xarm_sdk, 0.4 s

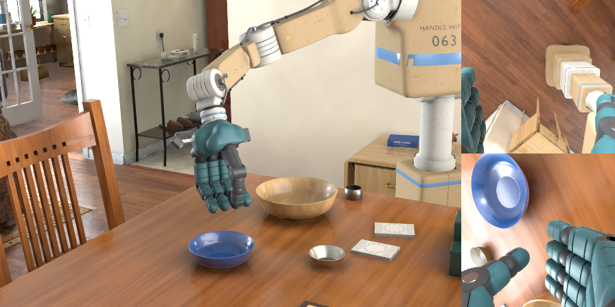R 445 -759 91, 46 9 -88, -86 -19 -47, 22, tips 0 -26 181, 43 22 184, 14 22 184, -14 22 184, -43 22 184. L 283 336 434, 0 1 -100, 0 -100 -1, 156, tips 0 97 180, 43 -93 183, 14 -93 183, -14 -93 183, -43 -93 183. Camera 1868 -1067 641, -93 20 -29, 22 97 -4
right.set_servo_cartesian([444.6, -758.6, 91.3, -152.1, -0.3, -78.0])
right.set_gripper_position(122)
right.move_thumb(0.0, -25.8, 180.5)
right.move_index(42.7, 22.4, 183.6)
right.move_middle(14.2, 22.4, 183.6)
right.move_ring(-14.2, 22.4, 183.6)
right.move_little(-42.7, 22.4, 183.6)
left.set_servo_cartesian([283.3, 335.7, 434.3, -179.6, 0.0, -0.1])
left.set_gripper_position(850)
left.move_thumb(0.0, 96.6, 180.2)
left.move_index(42.7, -93.4, 183.4)
left.move_middle(14.2, -93.4, 183.4)
left.move_ring(-14.2, -93.4, 183.4)
left.move_little(-42.7, -93.4, 183.4)

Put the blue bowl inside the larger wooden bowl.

right.set_servo_cartesian([462.6, -774.2, 90.5, -152.2, -0.1, -85.3])
right.set_gripper_position(123)
right.move_thumb(0.0, -25.6, 180.6)
right.move_index(42.7, 22.2, 183.0)
right.move_middle(14.2, 22.2, 183.0)
right.move_ring(-14.2, 22.2, 183.0)
right.move_little(-42.7, 22.2, 183.0)
left.set_servo_cartesian([283.4, 335.7, 434.3, -179.7, 0.0, -0.1])
